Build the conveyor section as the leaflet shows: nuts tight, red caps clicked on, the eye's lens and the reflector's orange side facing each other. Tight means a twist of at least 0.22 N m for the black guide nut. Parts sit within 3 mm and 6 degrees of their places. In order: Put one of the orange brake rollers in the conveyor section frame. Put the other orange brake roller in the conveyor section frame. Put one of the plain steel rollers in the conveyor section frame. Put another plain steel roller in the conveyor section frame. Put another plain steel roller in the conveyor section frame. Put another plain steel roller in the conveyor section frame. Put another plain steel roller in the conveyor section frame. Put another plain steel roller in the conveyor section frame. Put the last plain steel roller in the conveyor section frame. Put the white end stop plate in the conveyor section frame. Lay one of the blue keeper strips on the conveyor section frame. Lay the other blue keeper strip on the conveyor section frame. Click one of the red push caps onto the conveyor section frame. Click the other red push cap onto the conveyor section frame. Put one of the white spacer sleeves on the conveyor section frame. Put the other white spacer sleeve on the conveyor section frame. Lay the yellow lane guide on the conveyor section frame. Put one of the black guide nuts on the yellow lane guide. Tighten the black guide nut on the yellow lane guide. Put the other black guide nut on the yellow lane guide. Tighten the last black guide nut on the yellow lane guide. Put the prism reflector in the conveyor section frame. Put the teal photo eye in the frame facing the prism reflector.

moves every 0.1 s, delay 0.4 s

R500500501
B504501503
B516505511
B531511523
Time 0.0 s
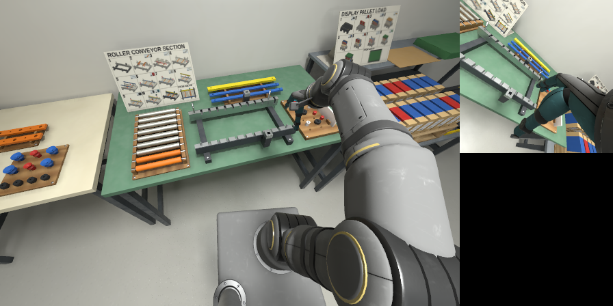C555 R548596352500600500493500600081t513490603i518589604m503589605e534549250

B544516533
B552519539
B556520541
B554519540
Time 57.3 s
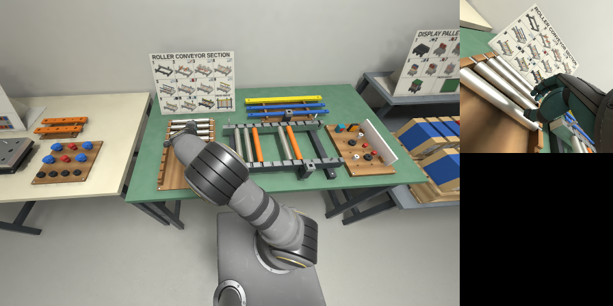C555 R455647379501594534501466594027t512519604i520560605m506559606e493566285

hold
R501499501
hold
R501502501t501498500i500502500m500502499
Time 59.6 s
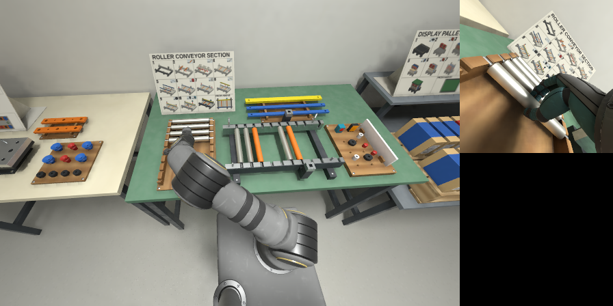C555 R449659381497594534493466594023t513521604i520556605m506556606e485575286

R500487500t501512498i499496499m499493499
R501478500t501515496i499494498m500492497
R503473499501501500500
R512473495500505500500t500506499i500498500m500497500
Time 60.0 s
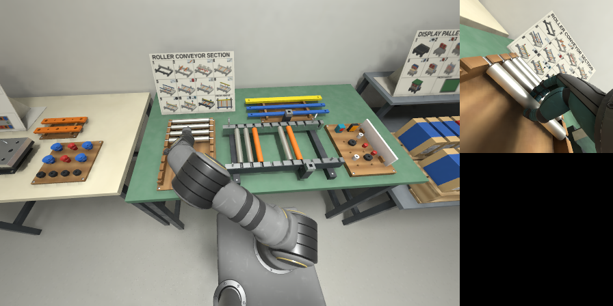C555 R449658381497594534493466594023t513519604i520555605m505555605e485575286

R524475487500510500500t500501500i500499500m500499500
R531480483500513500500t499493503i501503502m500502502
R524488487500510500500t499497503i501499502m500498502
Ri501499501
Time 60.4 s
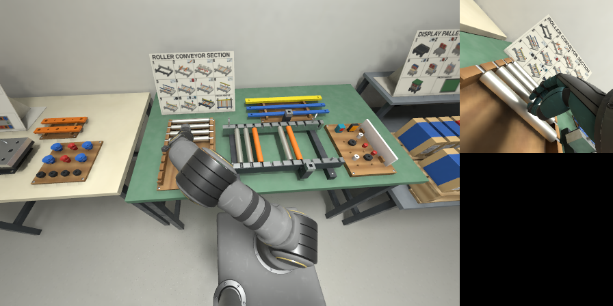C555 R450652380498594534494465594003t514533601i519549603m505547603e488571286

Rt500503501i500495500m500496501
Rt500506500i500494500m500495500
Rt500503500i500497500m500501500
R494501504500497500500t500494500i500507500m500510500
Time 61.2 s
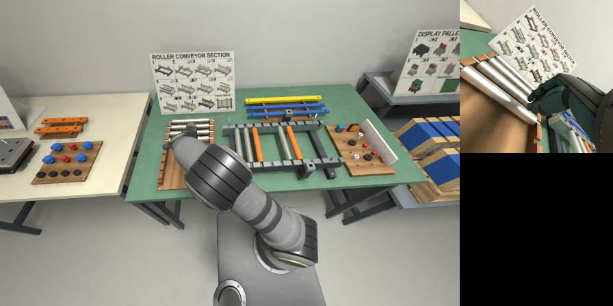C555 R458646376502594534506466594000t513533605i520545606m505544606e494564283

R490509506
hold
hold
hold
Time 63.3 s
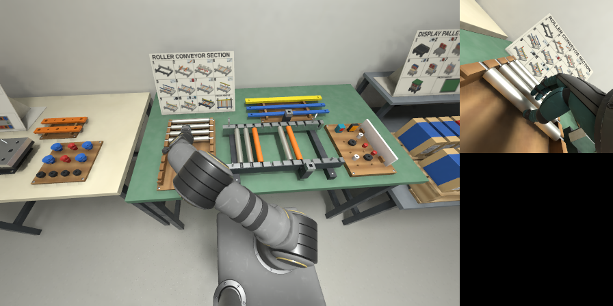C555 R449656380497594534494465594031t513517604i520561606m505561605e486574286

hold
Rt500505500i500493500m500495500
hold
Rt500505500i500493500m500494500
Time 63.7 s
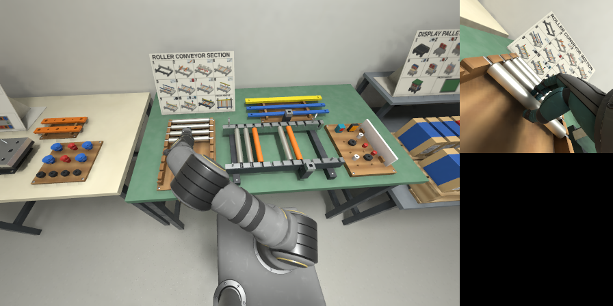C555 R449659380497594534493465594031t513517604i520561606m505561605e485575286

Rt500505500i500498500m500494500
Rt500502499i499497499m500499499
Rt500507498i499494498m500497498
Rt501512496i499492497m500495497
Rt501514497i499492498m500494498
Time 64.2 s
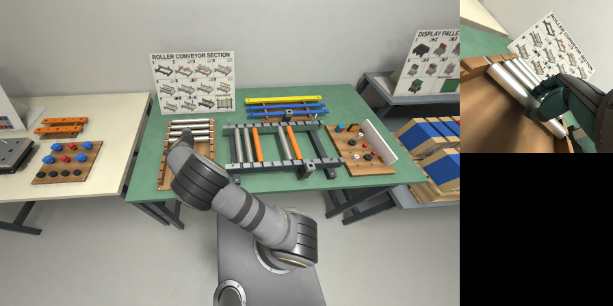C555 R449659380497594535494465594022t513521605i520556606m505556606e485575286

Rt501514497
hold
R501494500
R501486500
R501478500
R502473499
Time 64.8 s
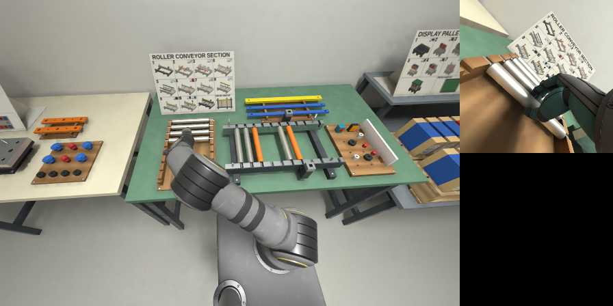C555 R449659380497594534494465594020t513522604i520555606m505555605e485575286

R510472495500504500500
R524473487500510500500
R541476479500518500500
R556480472499525500500
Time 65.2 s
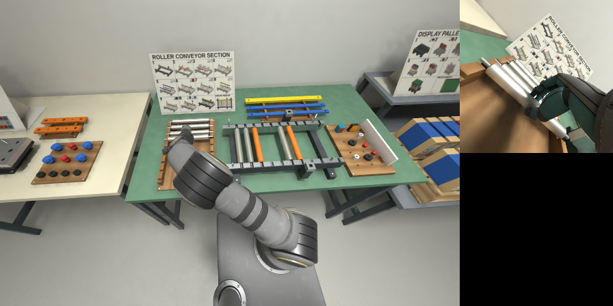C555 R449654380497594534494465594020t513522605i520555606m506555605e487573286

R567483470499530499500
R573486470499533499500
R576488473499534499500
R578490477499535500500
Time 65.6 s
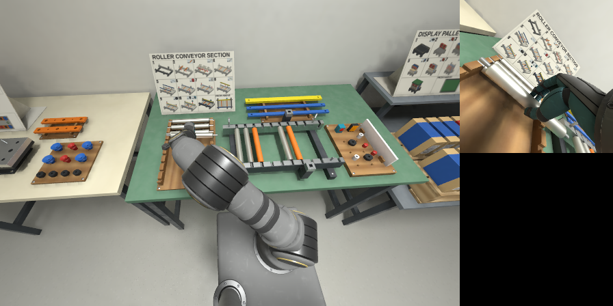C555 R455647377500594535502465594020t512522605i520555606m506555605e493566283

R580491482498536500500
R580493487498537500500
R581494492499537500500
R581496497499537500500
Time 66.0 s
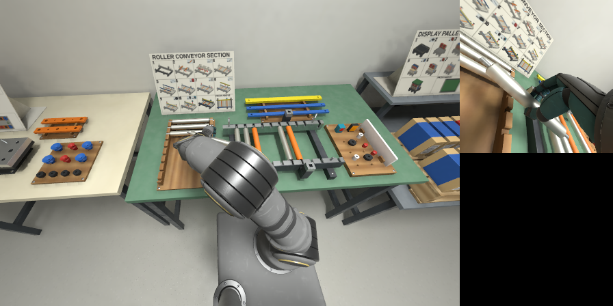C555 R481641366513594531538466586020t512522605i520555606m506555605e502557278

R581498503499538500500
R581500508499538500500
R579503513500537500500
R575506517500535500500
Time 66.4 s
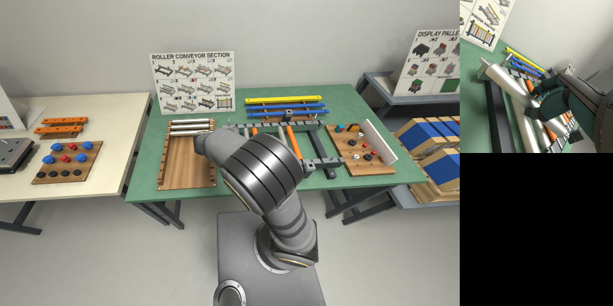C555 R508639362523595522570468564020t512522605i520555606m506555605e509554279

R564510518500529500500
R548514515500522500500t503513496
R530514510500513501500
R515509505
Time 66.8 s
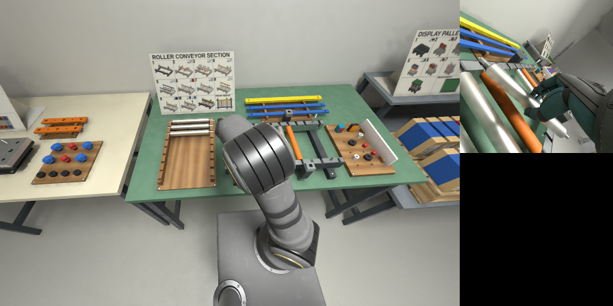C555 R531639363529595512589469534020t512522605i520555606m506555605e509555286

hold
hold
hold
R500506500501499499500
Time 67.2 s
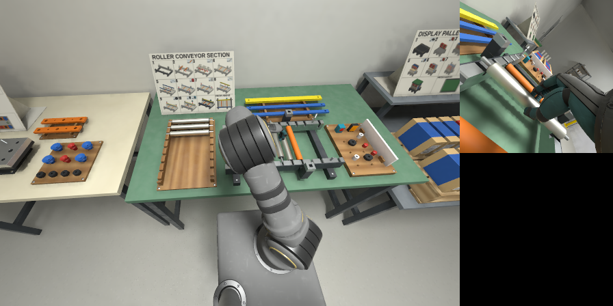C555 R549643368531595502595469507020t513522604i520555606m506555605e506562297

R500513500
R500518499501499499500
R501517500
R501511500
R501506500t501513496
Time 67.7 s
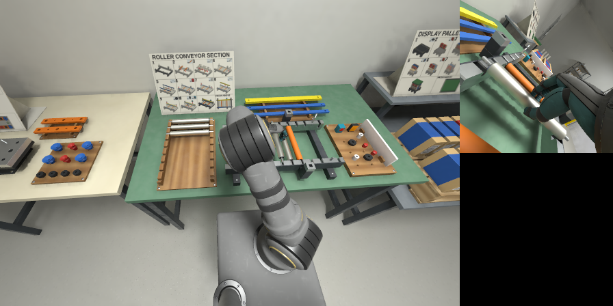C555 R550645368531595502595469506020t514522604i520555606m506555605e506563299

hold
hold
hold
hold
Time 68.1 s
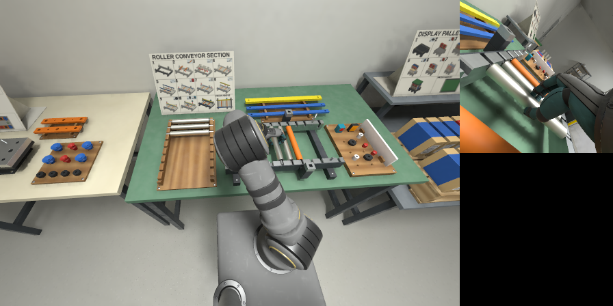C555 R550650368532595503595468507020t513522604i520555606m506555605e504566301

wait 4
R500500500t500507499i500496499m500497499
Rt500501500i500499500m500499500
Rt500499500i500501500m500501500
Rt500498500i500502500m500502500
Rt500498500i500502500m500502500
Rt500498500i500502500m500502500
Rt500499500m500502500
Ri500503500
hold
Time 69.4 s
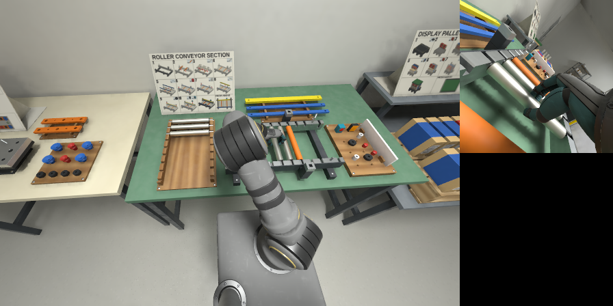C555 R550651368532595504595468507024t513521604i521557606m506557606e503566301

Ri499501500
R501495500i499500499
R501486500
R499478500500499500500
R496473501500498500500
R484473504500492500500
R466474508500485500500
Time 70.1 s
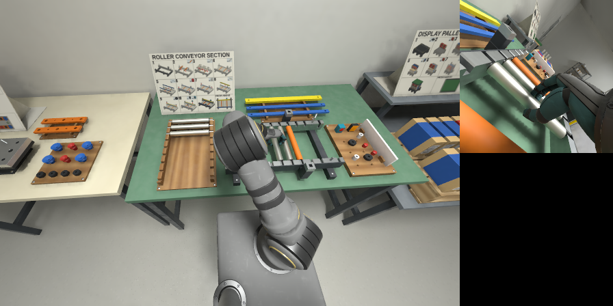C555 R550651368532595504595468507028t513519604i520560606m506559606e504566301

R448478511500477500500
R434481514500471499500
R427485515500467499500
R423488516500465499500
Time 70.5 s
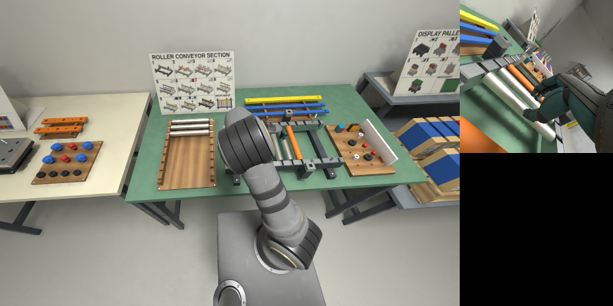C555 R549644368531595504595468508028t513519604i520560605m506559606e506562297

R422491516500465500500
R422494516500465500500
R422496517500465500500
R423498517501464500500
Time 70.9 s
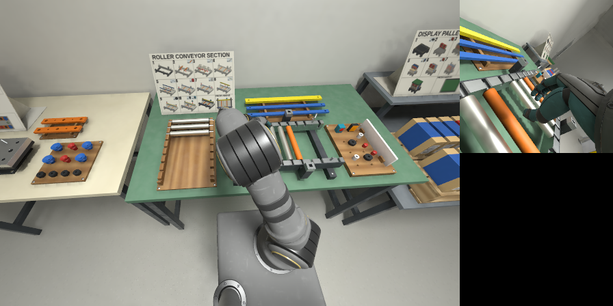C555 R532637372530595512589468532028t513519604i520560605m506559606e506558290

R422501517501464500500
R423504517501464500500
R423509517500465500500
R424514518500465500500
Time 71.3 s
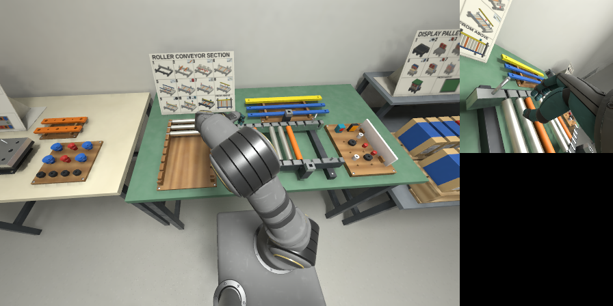C555 R502634379523594524566467568028t513519604i520560605m506559606e504558286

R428521517501467501500
R435529516501469501500
R449535512501475501500
R468535509500484501500
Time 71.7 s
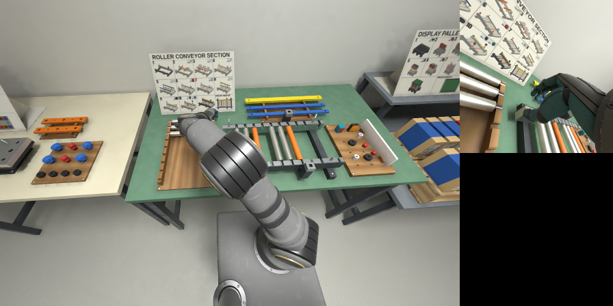C555 R476635385512594531533466588028t513519604i520560605m506559606e499561287

R484528505500491501500
hold
hold
hold
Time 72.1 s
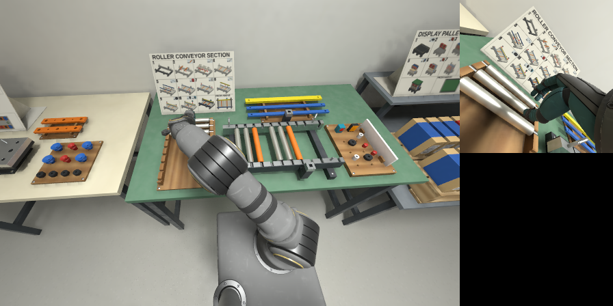C555 R455641389502594534503466594028t513519604i520560605m506559606e492570291

hold
hold
hold
hold
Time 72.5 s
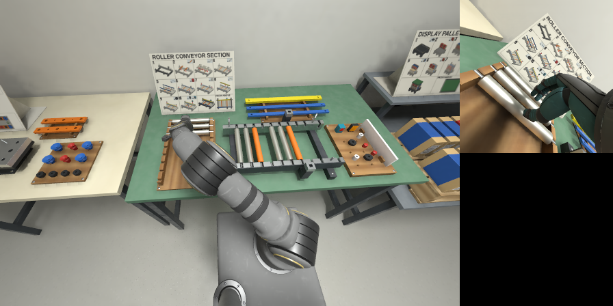C555 R448650391498594534493466594028t513519604i520560605m506559606e489575292

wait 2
R502506501t500498500i500501500m500502500
R502512501
R502517501
R501518500
R501516500
R501514500
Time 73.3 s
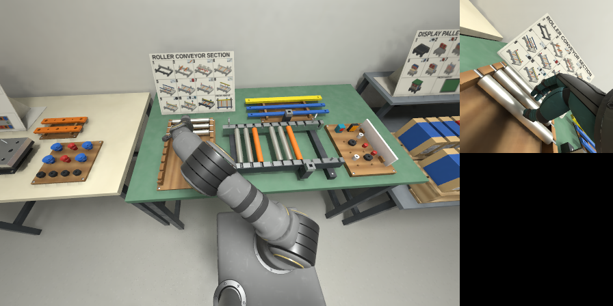C555 R449650391498594534493466594028t513519604i520560605m506560606e488575293

R501509500
R501505500
hold
hold
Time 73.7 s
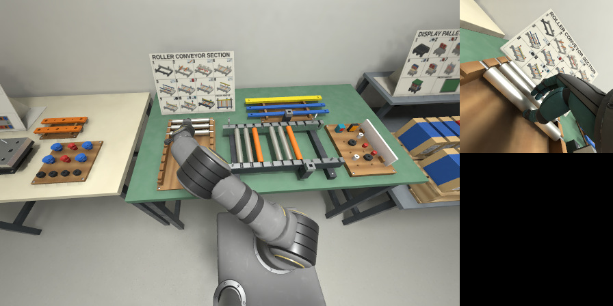C555 R449656391498594534493466594031t513517604i520561605m506561606e485579292

hold
Rt500503500i500498500m500497499
Rt500505500i500496500m500494499
Rm500495500
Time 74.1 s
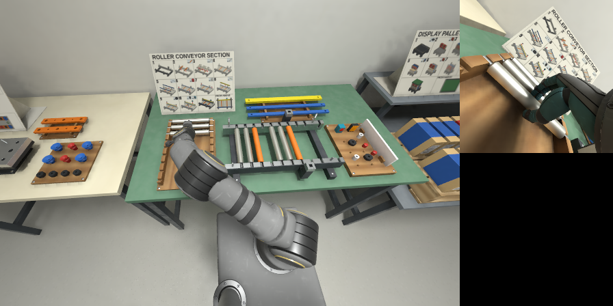C555 R449659391498594534493466594031t513517604i520561605m506561606e484581292

Rt500504500i500496500m500496500
Rt500504500i500496500m500501500
Rt500499500i500496500
Rt500504499i500499500m499497499
Rt500509498i500497499m499494499
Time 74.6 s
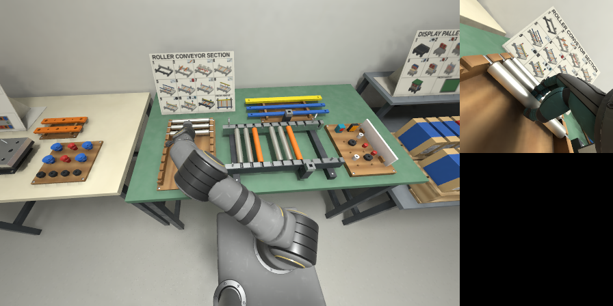C555 R449659391498594534493466594024t513521604i520558605m506557605e484581292

Rt501514496i499495498m499492498
Ri499494498m500494498
R501498501i499494498m500493497
R501490501m500493498
R501481501
